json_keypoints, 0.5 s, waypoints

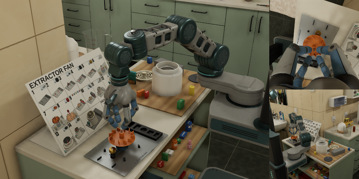R 384 466 131, 0 0 -100, 86 -52 0, 25, tips 0 -22 157, 22 0 157, 0 22 157, -22 0 157. Base. Camera -175 1287 797, 46 -75 -47, -86 -51 -1
{"arm": {"points": [384.3, 466.5, 251.4, 364.8, 478.1, 131.4, 403.6, 454.8, 131.4], "thumb": [0.0, -22.3, 157.2], "index": [22.5, 0.0, 157.0], "middle": [0.0, 22.1, 157.0], "ring": [-22.4, 0.0, 157.2]}, "base": [0.0, 0.0, 0.000]}

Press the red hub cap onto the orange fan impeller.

{"arm": {"points": [397.3, 288.0, 267.9, 374.5, 299.1, 148.0, 419.3, 277.5, 147.8], "thumb": [0.0, -24.2, 157.2], "index": [24.4, 0.0, 157.0], "middle": [0.0, 25.0, 157.0], "ring": [-24.4, 0.0, 157.2]}}
